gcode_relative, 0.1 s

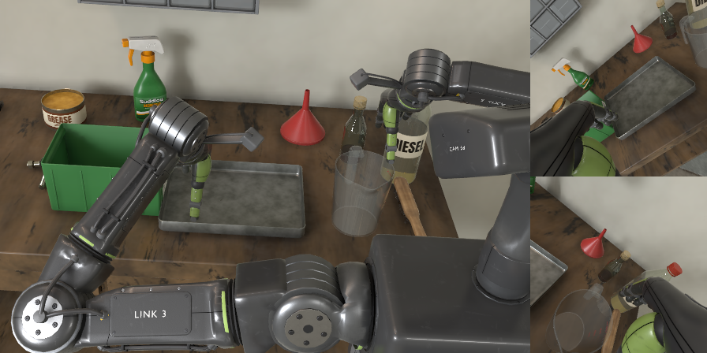R 504 46 230, 0 0 -100, 100 0 0, 96, tips 15 -12 123, 21 106 124, 4 106 125, -13 107 122, -28 104 102. L 337 385 214, 0 0 -100, -100 0 0, 96, tips 15 12 123, 21 -106 124, 4 -106 125, -13 -107 122, -28 -104 102. Camera -480 301 876, 79 -3 -61, 1 -100 6

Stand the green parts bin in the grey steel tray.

T1 G91 G1 X-0.1 Y0.5 Z-0.1
T2 G91 G1 X-0.1 Y0.5 Z-0.3
T2 M100 (thumb) 0.0 -1.0 0.0
T2 M100 (index) 0.0 1.0 0.0
T2 M100 (middle) 0.0 1.0 0.0
T2 M100 (ring) 0.0 1.0 0.0
T2 M100 (little) 0.0 1.0 0.0
